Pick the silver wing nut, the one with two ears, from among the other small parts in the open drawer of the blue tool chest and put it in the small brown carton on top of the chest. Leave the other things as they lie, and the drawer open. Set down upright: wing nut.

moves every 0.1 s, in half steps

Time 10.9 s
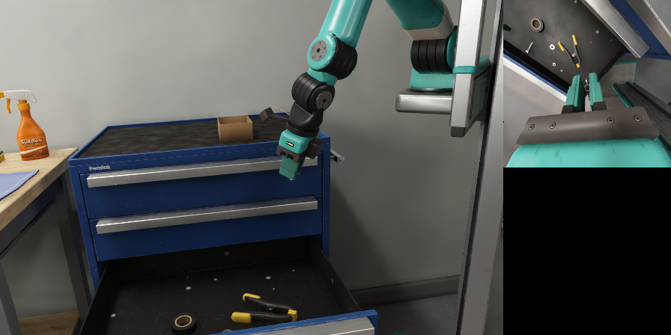C517 R516566452475594525551491586012e562452456

R470410505492464507500
R463408523489466505500
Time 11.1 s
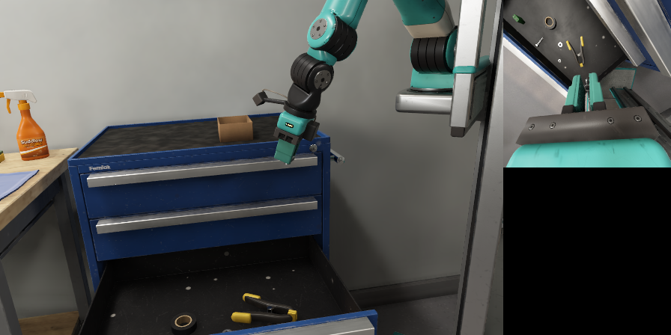C517 R513557453470594518539495592012e566445462

R460416541489470505500
R458430562490474503500
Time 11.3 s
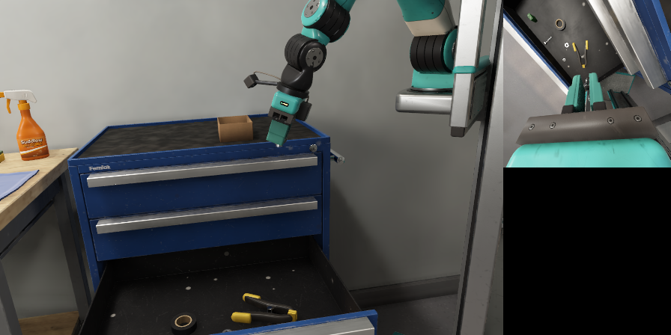C517 R509548457467594510528499596012e568439470

R454444578492478502500
R453464589496482499500
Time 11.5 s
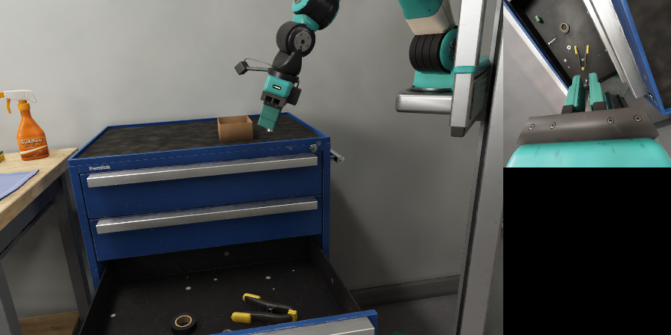C517 R504541465465594505520502598012e569435478

R455478596498486501500
R458490604500488500500
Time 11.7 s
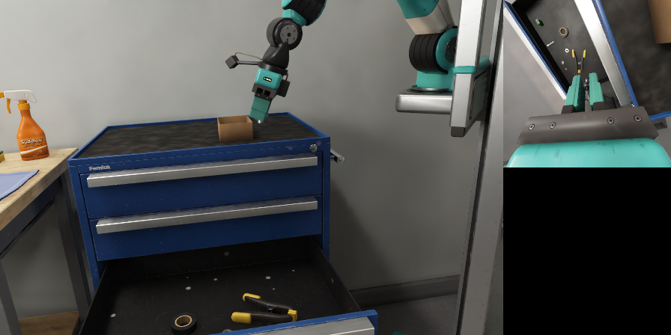C517 R499539475465594502514503599012e568434485

R461496601502490499500
R460498604504492499500
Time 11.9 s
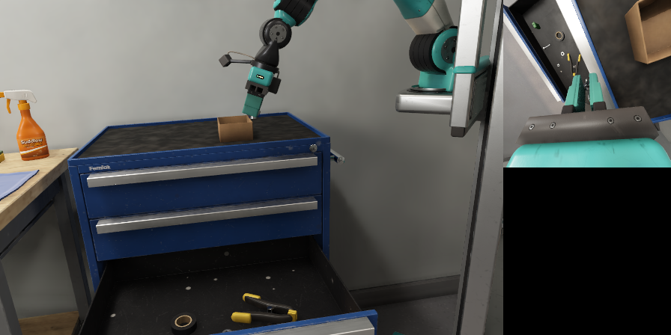C517 R495538486466594501510503599012e566435491

R461500603504496501500
R461500603
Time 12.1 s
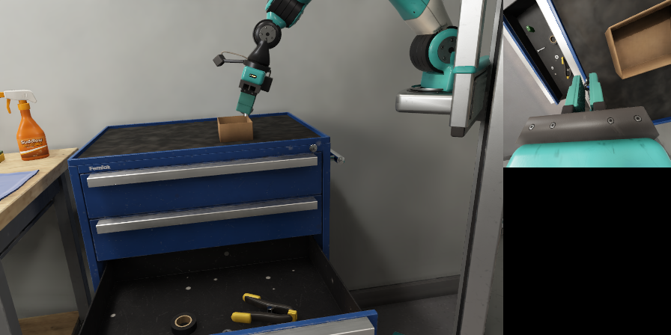C517 R491538497466594502508501600012e564436497

R461500603502504499500
R462500599502510499500
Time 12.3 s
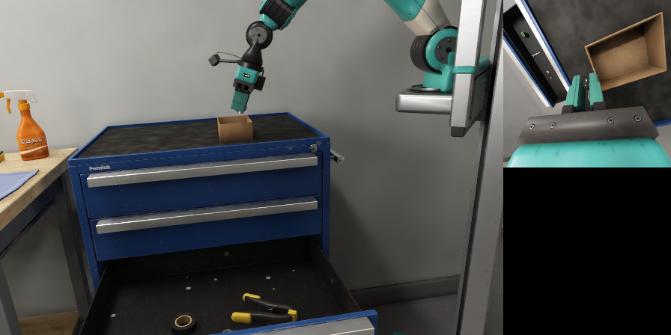C517 R487538508466594502509501600012e561439502

R466500589502514501500
R475500570502514501500
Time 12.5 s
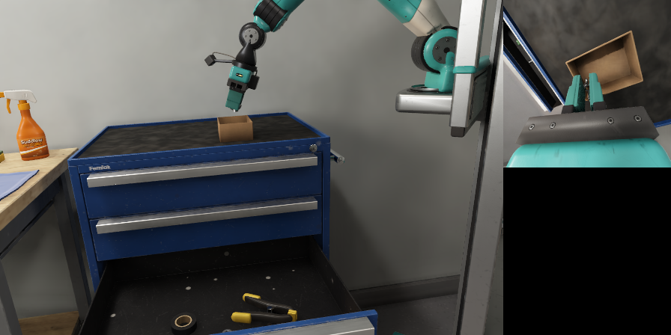C517 R483538518466594505514500599012e559441507

R484500544500510500500
R492500521
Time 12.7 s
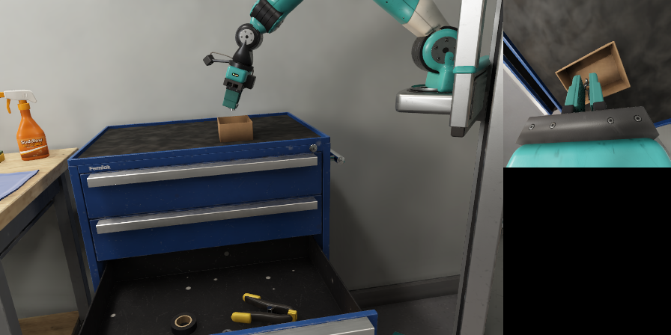C517 R481538523466594506518500598012e558442509

hold
R500498500
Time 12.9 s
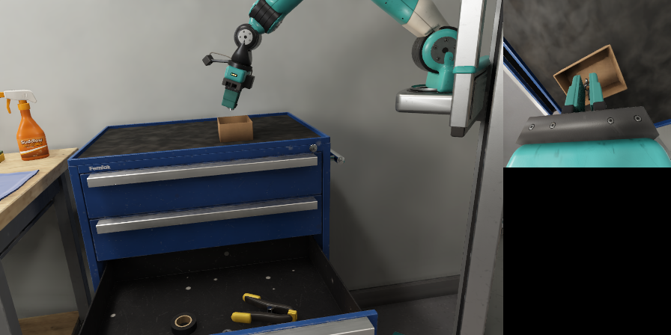C517 R481538524466594506519500598012e558443509

hold
R500502500
R501516502
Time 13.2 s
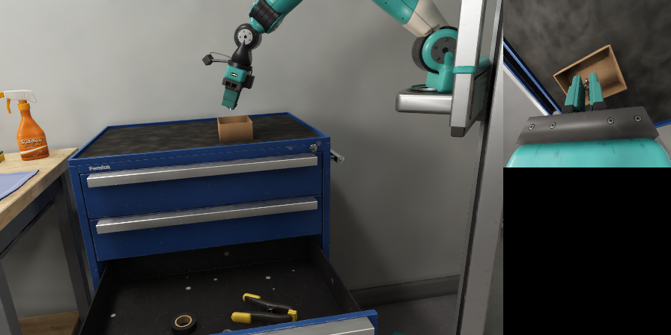C517 R480538524466594506519500598012e558443509

R501534504
R501552504
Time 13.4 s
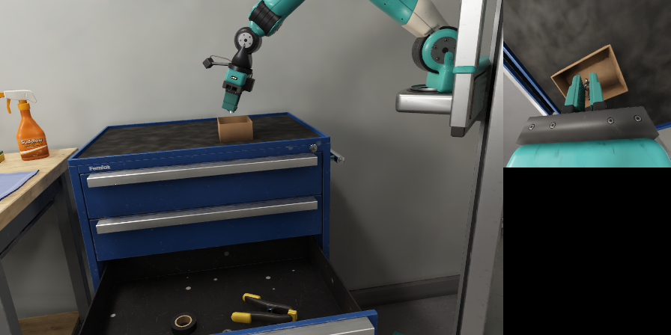C517 R481542525466594506519500598012e556444510

R501562504
R501562502
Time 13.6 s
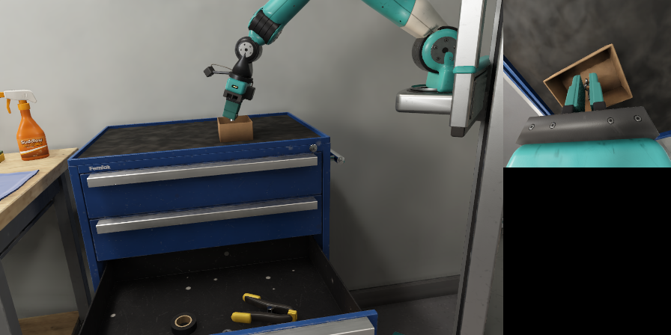C517 R481548525466594506519500598012e553448511

R500552500502500499500
R500538500
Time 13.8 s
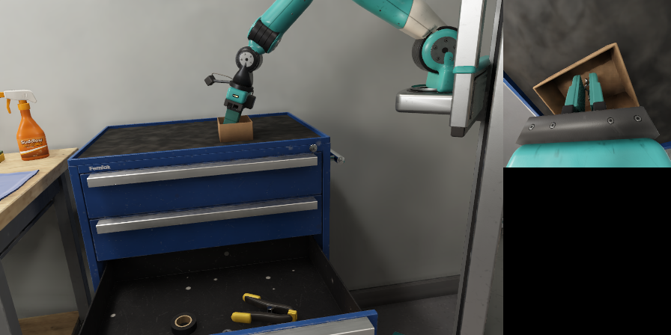C517 R481554525466594507519500598012e551451511

R500524500
R500514500
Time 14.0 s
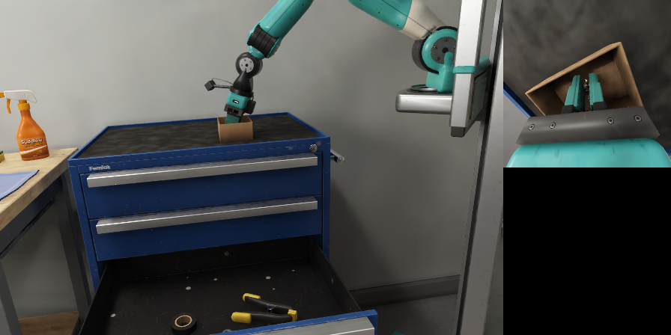C517 R481557525466594507519499598012e549452511

hold
R500502500
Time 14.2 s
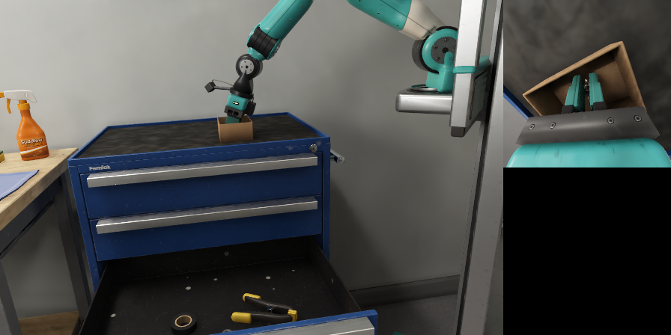C517 R481558525466594507519499598012e549453511

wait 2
R500502500500500500515
hold
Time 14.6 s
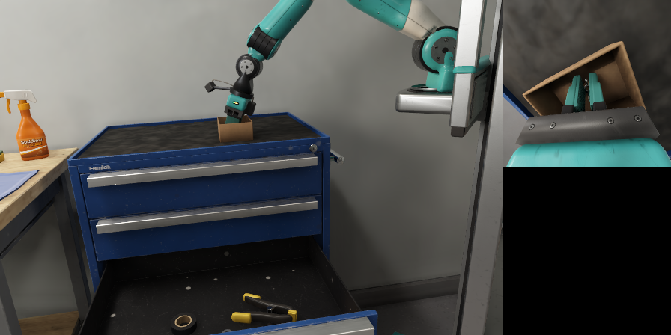C517 R481558525466594507519499598013e549453511

hold
R500500500
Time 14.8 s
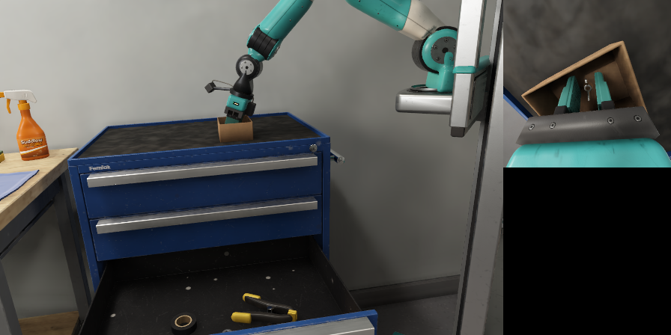C517 R481558525466594507519499598027e549453511

R500488500
R500468500
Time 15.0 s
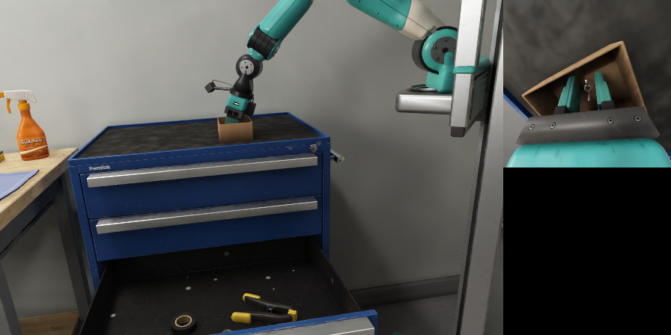C517 R481557525466594507519499598027e549453511

R502442499
R504420499
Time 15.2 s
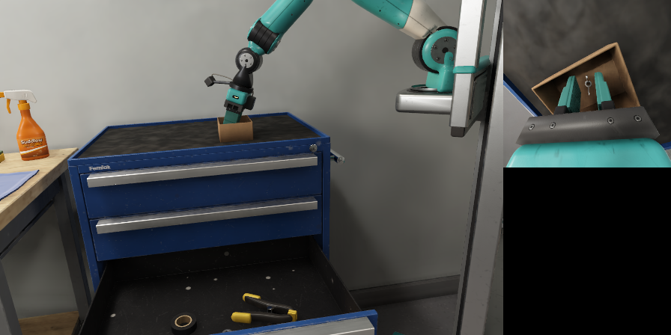C517 R481552525466594507519499598027e552449511

R512408497
R526408495
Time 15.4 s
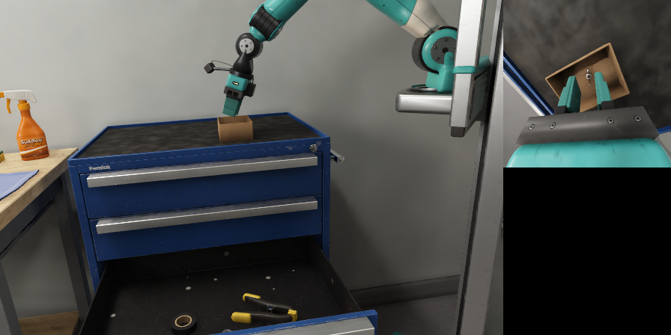C517 R482541525466594507519499598027e557444510

R534426494499500498540
R532446495499500498540
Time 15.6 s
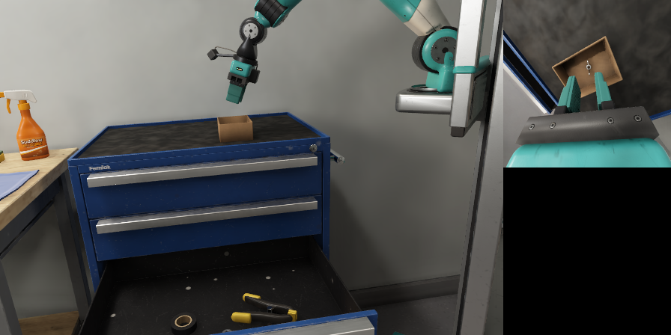C517 R485533524466594507519499598027e563438509

R520472496500500500540
R510486497500500500523
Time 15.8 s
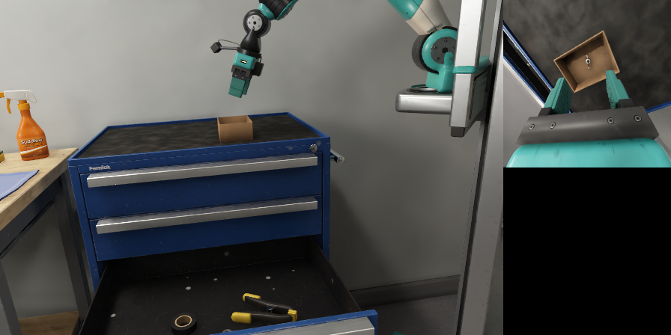C517 R488529524466594507519499598067e566436508

hold
hold
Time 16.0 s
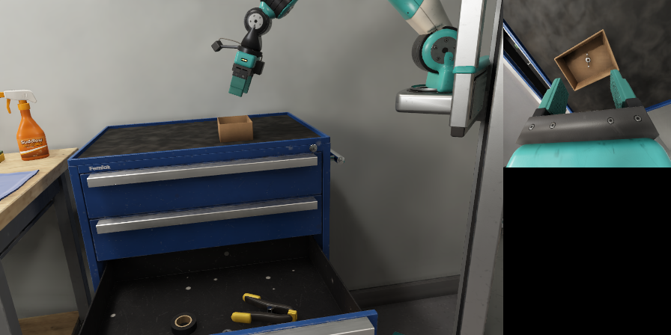C517 R488529524467594507519499598071e566435508

hold
hold
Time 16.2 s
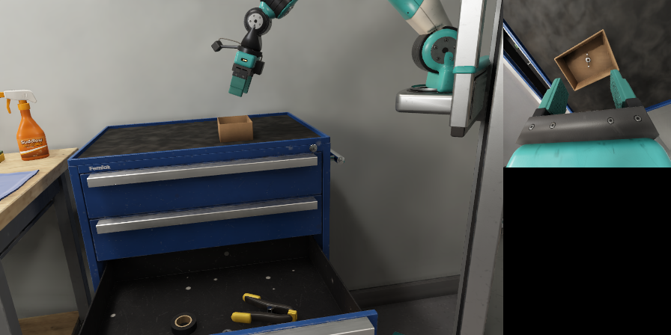C517 R488529524467594507519499598071e566435508

hold
hold
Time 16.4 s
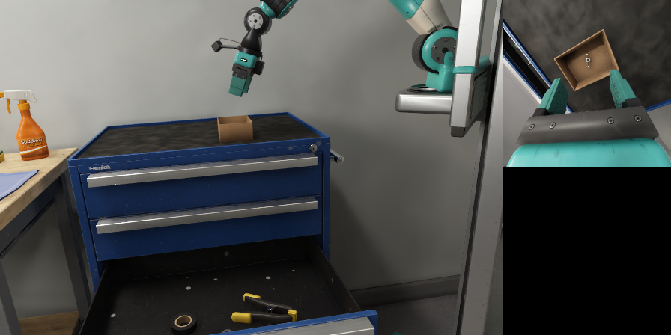C517 R488529524467594507519499598071e566435508

hold
hold
